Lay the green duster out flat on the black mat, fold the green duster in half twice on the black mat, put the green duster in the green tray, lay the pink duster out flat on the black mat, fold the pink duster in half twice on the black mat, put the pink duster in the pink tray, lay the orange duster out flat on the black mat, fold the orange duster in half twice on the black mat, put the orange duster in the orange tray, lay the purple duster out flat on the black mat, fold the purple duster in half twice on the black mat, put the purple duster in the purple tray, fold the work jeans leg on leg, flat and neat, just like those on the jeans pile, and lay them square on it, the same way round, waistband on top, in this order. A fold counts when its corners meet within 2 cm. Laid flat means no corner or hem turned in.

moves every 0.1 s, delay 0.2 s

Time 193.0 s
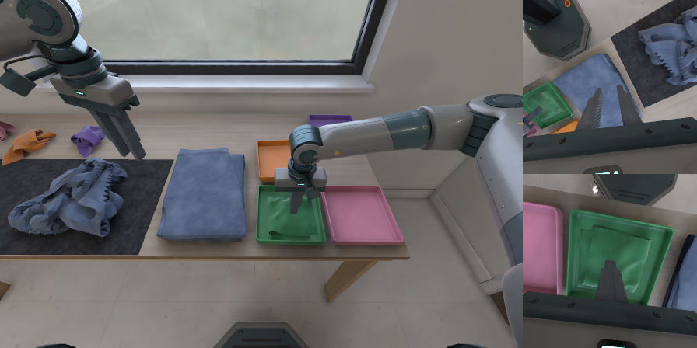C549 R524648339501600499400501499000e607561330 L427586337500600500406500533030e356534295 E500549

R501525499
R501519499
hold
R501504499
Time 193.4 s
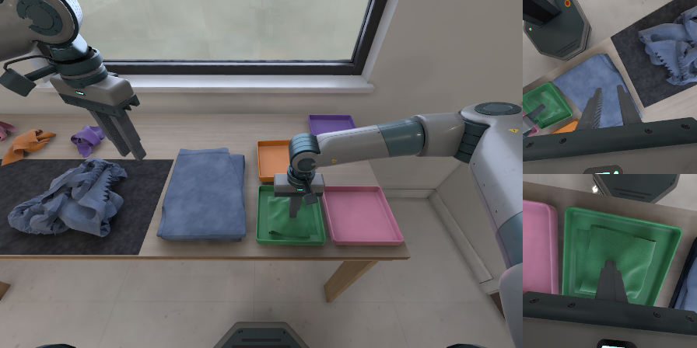C549 R524655339501600499400501499000e606565330 L427586337500600500406500533030e356534295 E500549

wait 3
R502500500
R503499500
R504498500
R506498501
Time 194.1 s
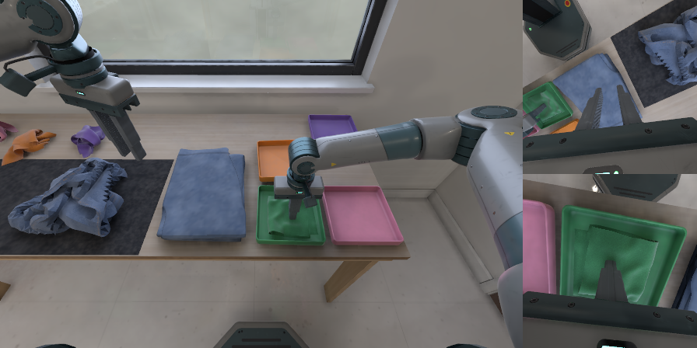C549 R524656339501600499400501499000e606566330 L427586337500600500406500533030e356534295 E500549

R507498501
R507498501
R505498500
R504499499
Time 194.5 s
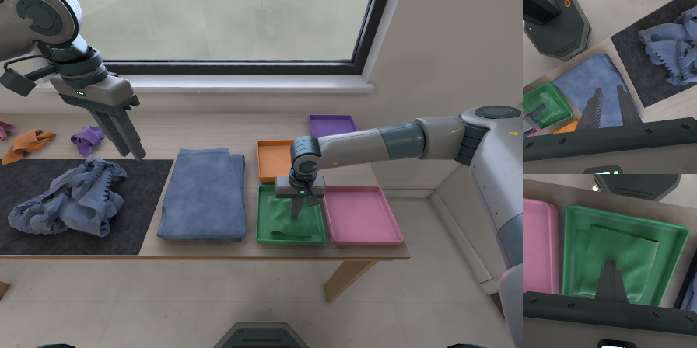C549 R526655339501600499400501499000e608565329 L427586337500600500406500533030e356534295 E500549

R503499499
hold
hold
hold
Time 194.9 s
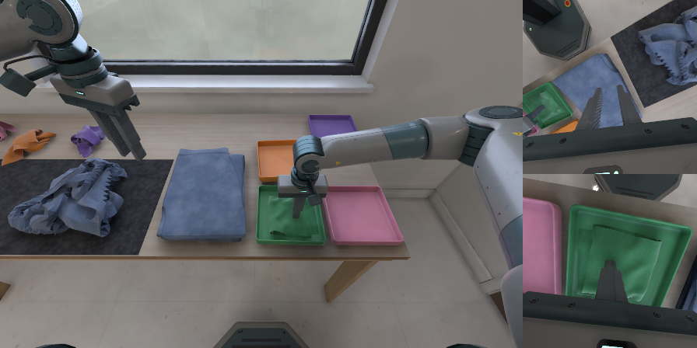C549 R527655340501600499400501499000e609565329 L427586337500600500406500533030e356534295 E500549

R501500499
R502501499
R504501499
R506500499
R507500500e505497498
R508500500
